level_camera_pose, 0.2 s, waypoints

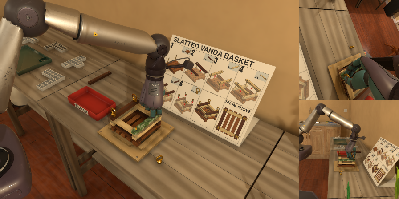R 22 559 671, 1 89 46, -14 45 -88, 5, tips 17 39 124, 24 58 125, 6 60 125, -10 40 58, -21 40 52. Base. Camera 672, 0 61 79, 100 1 0
R505640418501589546486545412005t500500500i500500500m500500500r500500500l500500500 B500500500

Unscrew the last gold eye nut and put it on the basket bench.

R506640418474589537541545421000t498514495i498492497m500494497r499501499l500501499
